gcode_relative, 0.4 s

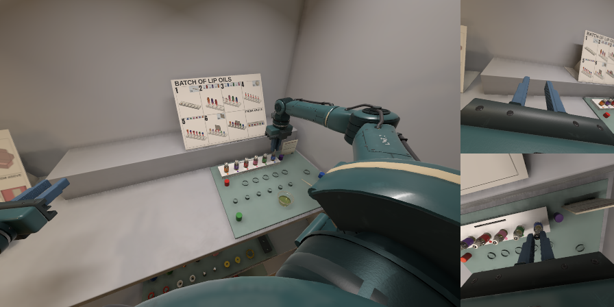R 445 -590 101, 0 0 -100, -30 -95 0, 12. L 562 141 244, 86 -50 -14, -50 -86 0, 32. Base. Head -37 38. Camera 98 -53 536, 63 -48 -61, -61 -79 0

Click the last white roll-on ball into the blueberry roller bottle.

T1 G91 G1 X0.2 Y-0.2 Z-0.9 A0.0 B0.0 C0.0 S7.2
